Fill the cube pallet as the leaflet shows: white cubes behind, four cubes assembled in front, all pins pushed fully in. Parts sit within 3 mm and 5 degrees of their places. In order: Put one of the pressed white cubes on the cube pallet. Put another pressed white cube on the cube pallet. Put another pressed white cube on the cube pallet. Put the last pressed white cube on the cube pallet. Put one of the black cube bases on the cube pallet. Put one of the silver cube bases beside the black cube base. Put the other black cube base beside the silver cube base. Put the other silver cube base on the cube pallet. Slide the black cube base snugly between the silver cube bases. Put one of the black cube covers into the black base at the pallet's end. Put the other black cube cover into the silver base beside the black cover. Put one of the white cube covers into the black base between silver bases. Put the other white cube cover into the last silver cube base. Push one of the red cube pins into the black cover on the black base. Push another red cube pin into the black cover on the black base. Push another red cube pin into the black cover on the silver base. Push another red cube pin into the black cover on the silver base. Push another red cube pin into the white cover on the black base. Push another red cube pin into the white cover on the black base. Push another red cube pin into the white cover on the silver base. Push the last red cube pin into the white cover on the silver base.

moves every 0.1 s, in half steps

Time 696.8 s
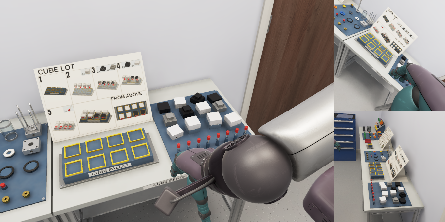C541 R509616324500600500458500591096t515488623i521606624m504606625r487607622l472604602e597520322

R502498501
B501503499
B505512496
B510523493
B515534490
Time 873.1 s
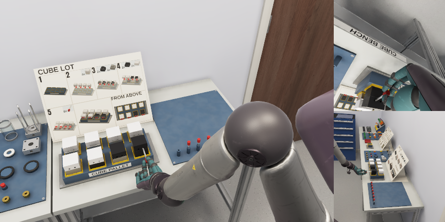C541 R480681395468501595474596490002t516538624i524556625m506555625r490543556l478542551e534575324

R511504469
R510508467
R508512466t500512496i498492497
R507514467
R506510478
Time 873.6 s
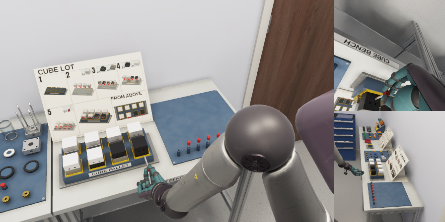C541 R482684388468501595474596490002t516538624i524556625m506555625r490543556l478542551e533575321

R504504489
hold
hold
hold
R500492512498502499500
R499484522496502500500
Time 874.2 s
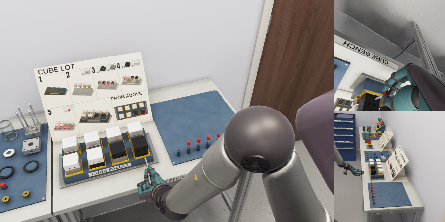C541 R482684388469502595475596490002t516538624i524556625m506555625r490543556l478542551e533575321

R499482530
R499484530
R498490524498500499500e501500498
R496494519
R496498514
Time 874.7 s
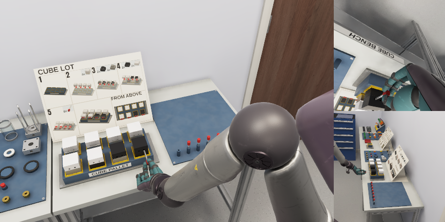C541 R481681394469504595475596488002t516538624i524556625m506555625r490543556l478542551e535574322

R497500512
R500500512
R498498511
R500498507
hold
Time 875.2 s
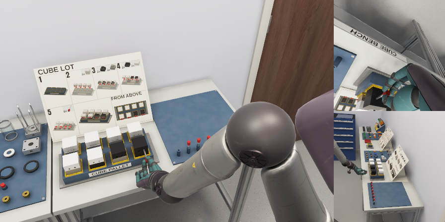C541 R480681396469504595475596488002t516538624i524556625m506555625r490543556l478542551e534575323

hold
hold
R496498514
R493498528
R489500540
R490500541
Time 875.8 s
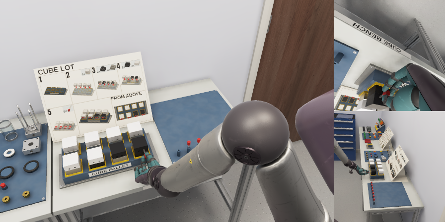C541 R478682401469504595475596488002t516538624i524556625m506555625r490543556l478542551e533576325

R491498536
R494498527t500509497i499494497m500496498
R498500515t500503499i499498499m500499499
Rt500499500i500501500m500501500
R502498501t500497500i500503500m500503500
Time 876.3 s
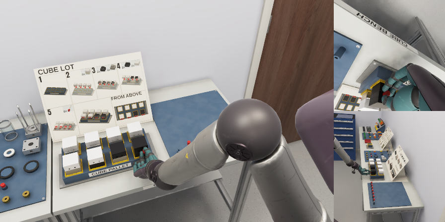C541 R477682406469504595475596488005t516537624i524557625m506556625r490543556l478542551e531577328

Rt500495500i500505500m500505500
Rt500493500i500507500m500508500r500500503l501499504
Rt499493500i500504500r500499504l500499503
Rt499494500m500503500r500498507l501498505
Rt500498500r500499504l500499503
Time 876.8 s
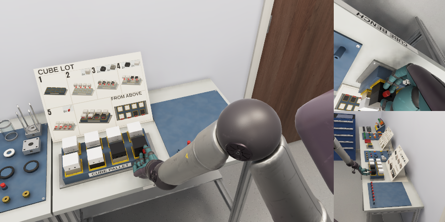C541 R477682406469504595475596488021t515528624i524563625m506564625r490541562l478540555e531577328

Rt500501500r500501503l500500503
Rt500502500r500500502l500500503
Rt500502500r500500502l500500502
hold
Rr500499501l501500501
R503498495r500499501
R510498478r500499501
R518498462497502501500
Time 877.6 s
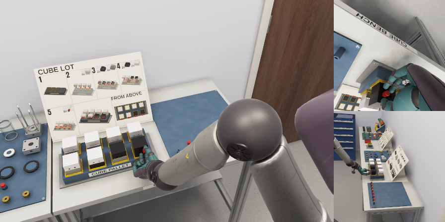C541 R477681405469504595475596488018t515530624i524563625m506564625r490540566l479540559e532576327

R527494462489510503500
R535492476477520503500
R534488494471526506500
R529490503468528507500
R525490510467528509500t500499500e535484516
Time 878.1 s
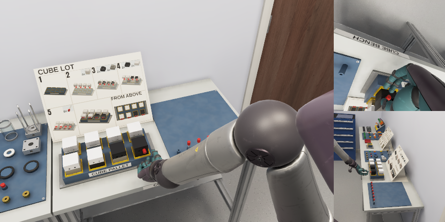C541 R484681401483519597470592477018t515530624i524563625m506564625r490540566l479540559e537573322

R527488513464530509500e553482552
R532488516462532510500i500501500m500501500e568482570
R536486518458534513500e574486573
R539484520454534515500e572490567
R543484522451534518500
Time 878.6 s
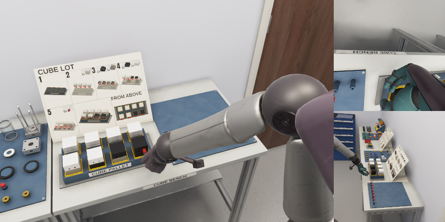C541 R492679404504547588454579460020t515529624i524564625m506565625r490540566l479540559e551569335

R543482525448532518500t500499500i500501500
R544484528447530520500
R546484532445528519500m500501500
R547486534445524519500
R548486537442520520500t500499500
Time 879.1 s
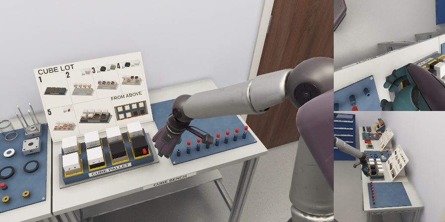C541 R502677410512579560433551446022t515528624i524565625m506565625r490540566l479540559e565570347

R550486538442518520500
R552484542441514519500i500501500m500501500
R552486542441510519500
R552488542440508516500
R546502536449506512500
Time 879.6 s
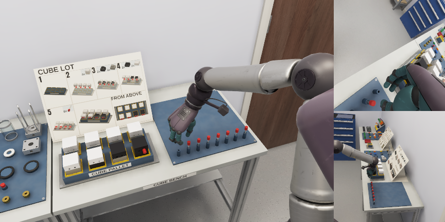C541 R513674417503598517422513438024t515528624i524566625m506566626r490540566l479540559e575578365

R535518527464504507500
R522522515480502502500
R510514506491502499500
R504504500
hold
